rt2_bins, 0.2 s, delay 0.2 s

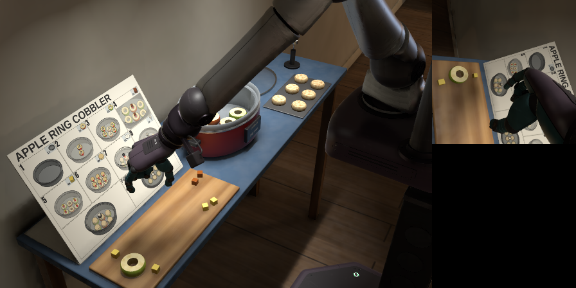R 423 450 181, 16 -15 -98, 66 75 -1, 45, tips 15 6 125, 15 88 125, 6 44 74, -10 40 66, -21 39 59. Base. Camera -172 1027 890, 47 -66 -59, -82 -57 -2

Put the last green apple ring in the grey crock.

0 124 148 103 128 129 141 136 128 128 128 128 128 128 128 128 128 128 128 128 128 128 128 128 128 128
